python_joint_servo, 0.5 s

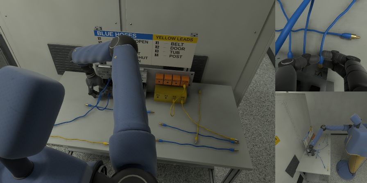R joints 101 -10 -130 66 -69 23 73, 848 114 40, -2 -24 -97, -2 97 -23, 5, tips 0 -15 158, 15 10 161, -15 14 160. Torso joints 761. Base. Camera -105 -270 1073, 70 10 -71, 14 -99 0
arm.servo_j([1.762, -0.170, -2.265, 1.152, -1.212, 0.409, 1.273])
arm.gripper.move(0.005)
arm.move_thumb(0.000, -0.015, 0.158)
arm.move_index(0.015, 0.010, 0.161)
arm.move_middle(-0.015, 0.014, 0.160)
torso.move(0.761)
base.move(0.000, 0.000, 0.000)

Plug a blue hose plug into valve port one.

arm.servo_j([1.751, -0.188, -2.283, 1.087, -1.217, 0.434, 1.232])
arm.gripper.move(0.000)
arm.move_thumb(0.000, 0.004, 0.146)
arm.move_index(0.015, -0.008, 0.150)
arm.move_middle(-0.015, -0.002, 0.150)
